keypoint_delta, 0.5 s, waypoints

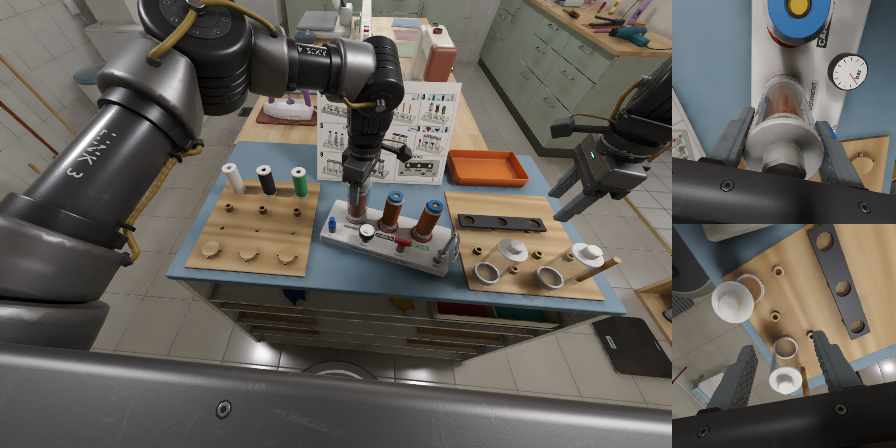R 433 351 310, 0 100 0, 34 0 94, 55. L 59 443 429, 0 100 0, -45 0 -89, 56. Camera 1462, 0 80 60, 100 0 0

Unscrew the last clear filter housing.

R499500500 L498499502568500510434500489
